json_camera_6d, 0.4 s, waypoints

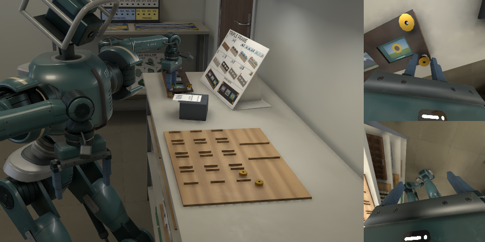R -237 158 1081, -3 92 39, -84 19 -51, 110. L -48 -166 2058, -3 92 39, -45 34 -83, 33. Base. Camera 1513, 3 -92 -39
{"right": {"position": [-0.237, 0.158, 1.081], "rotation": [0.546, 0.339, -0.766, -0.837, 0.192, -0.512], "gripper": 0.110}, "left": {"position": [-0.048, -0.166, 2.058], "rotation": [0.892, 0.199, -0.406, -0.451, 0.335, -0.827], "gripper": 0.033}, "base": [0.000, 0.000, 0.000]}

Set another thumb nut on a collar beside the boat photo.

{"right": {"position": [-0.237, 0.158, 1.081], "rotation": [0.553, 0.341, -0.760, -0.833, 0.198, -0.517], "gripper": 0.110}, "left": {"position": [-0.047, -0.189, 2.048], "rotation": [0.895, 0.195, -0.401, -0.445, 0.337, -0.830], "gripper": 0.040}, "base": [0.000, 0.000, 0.000]}
